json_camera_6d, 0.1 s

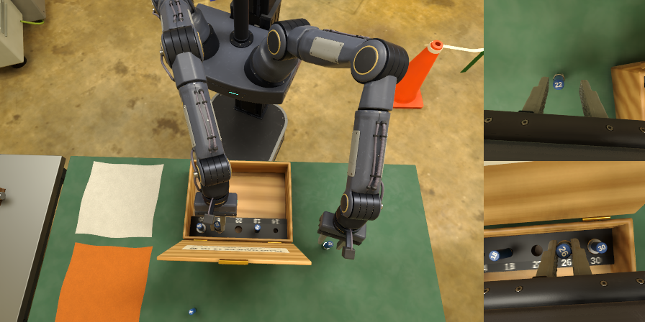R -70 187 885, -1 74 67, -100 -2 1, 17. L 252 232 874, -8 60 80, -96 -27 11, 42. Base. Camera 1002, -1 -37 -93
{"right": {"position": [-0.070, 0.187, 0.885], "rotation": [-0.024, 0.673, -0.739, -1.000, -0.024, 0.011], "gripper": 0.017}, "left": {"position": [0.252, 0.232, 0.874], "rotation": [-0.284, 0.753, -0.593, -0.956, -0.273, 0.111], "gripper": 0.042}, "base": [0.000, 0.000, 0.000]}

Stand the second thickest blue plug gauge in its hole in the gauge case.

{"right": {"position": [-0.070, 0.191, 0.895], "rotation": [-0.029, 0.671, -0.741, -1.000, -0.023, 0.019], "gripper": 0.000}, "left": {"position": [0.259, 0.235, 0.875], "rotation": [-0.282, 0.753, -0.594, -0.957, -0.266, 0.117], "gripper": 0.042}, "base": [0.000, 0.000, 0.000]}
